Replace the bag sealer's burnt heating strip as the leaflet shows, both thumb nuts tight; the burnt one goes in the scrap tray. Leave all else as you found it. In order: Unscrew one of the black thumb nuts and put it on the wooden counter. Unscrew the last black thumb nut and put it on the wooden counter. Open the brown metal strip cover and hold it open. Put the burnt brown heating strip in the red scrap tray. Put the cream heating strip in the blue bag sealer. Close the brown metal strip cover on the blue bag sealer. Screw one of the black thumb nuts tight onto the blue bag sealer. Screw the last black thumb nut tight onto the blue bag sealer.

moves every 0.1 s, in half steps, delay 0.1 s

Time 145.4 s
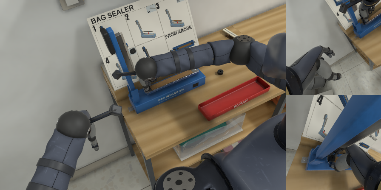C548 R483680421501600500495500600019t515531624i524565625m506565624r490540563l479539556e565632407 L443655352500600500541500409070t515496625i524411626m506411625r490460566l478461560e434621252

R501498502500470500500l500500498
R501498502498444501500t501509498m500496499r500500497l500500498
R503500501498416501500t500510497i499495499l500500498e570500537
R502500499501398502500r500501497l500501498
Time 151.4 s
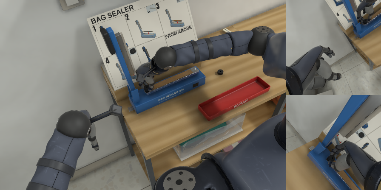C548 R484679421501600501418501557019t516531624i523565626m506564625r490541558l478541553e584631417 L443655352500600500541500409070t515496625i524411626m506411625r490460566l478461560e434620252

R503500501499424503500t500499500i500499500m500499500r500499501l500499501
R500500500498468501500t500498500i500501500m500501500
R499500498498522501500t500497500i500503500m500503500
R499502498500566500500t500496500i500504500m500504500r500500501e476504493
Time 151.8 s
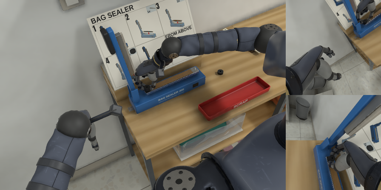C548 R484679421500600500407500536023t516529624i524567626m506566625r490540559l478540554e587631417 L443655352500600500541500409070t515496625i524411626m506411625r490460566l478461560e434620252

R499502498500594500500t500499500i500501500m500501500
R499500498500606500500t500499500r500500502l501500502
R497498499502610499500t499500500m500499500r500500506l501499506
R497498499502598499500t499500500i500498499r500500507
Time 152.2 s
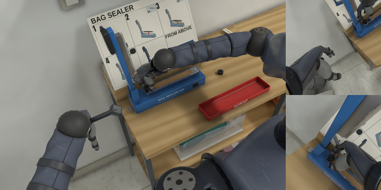C548 R484679421500600500457500590026t516527624i524568626m506567625r491540561l479540556e575632413 L443655352500600500541500409070t515496625i524411626m506411625r490460566l478461560e434621252

R499500498501578497500t499505499i500496499m500498499r500501504l500500503
R500500500499534498500t499503500i500496500m500497500r499501502l500500501
R500500500500480500500t500501500i500499500m500499500
R503500501500434500500t500504499i500498499m500498499r500500499l500500499e550494529
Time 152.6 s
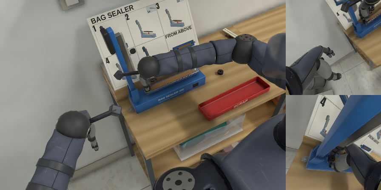C548 R483679421500600500481500598022t515529624i524565625m506565625r490540566l479539559e569632410 L443656352500600500541500409070t515496625i524411626m506411625r490460566l478461560e434621252

R503502501500406500500t501507498i499497499m500497499r500500497l500500497
R502500499500394500500t500508498l501500497
R502500499500392500500t500508498r500500497e566502526
R500500500500404500500t500503499i500498499m500499499r500500499e548492517
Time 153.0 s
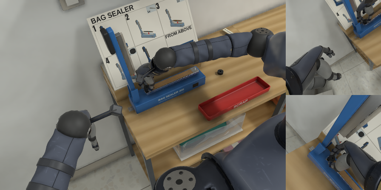C548 R484679421501600500419501559020t516531623i523565625m506565625r490540563l479539557e584632416 L443655352500600500541500409070t515496625i524411626m506411625r490460566l478461560e434620252

R501500502499422503500t500499500i500500499m500500499r500500502l500500501
R500498500499462503500t500497500i500501500m500501500r500500502
R500498500498516501500t500497500i500502500m500502500
R499500498500562500500m500502500l500500501e481502494
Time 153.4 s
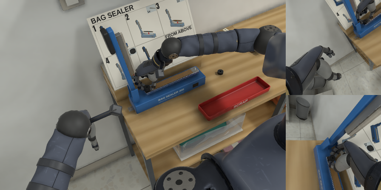C548 R484679421500600500406501535024t516528623i523567625m506566625r490540564l479539558e587632417 L443655352500600500541500409070t515496625i524411626m506411625r490460566l478461560e434621252

R499500498500592500500e461512486
R498498501500606500500t500501500i500499500m500499500
R498500501500610500500t499501500m500500501r500500501
R499500498502600499500t499502501i500497501m500497501r500500502l500500502e419496463
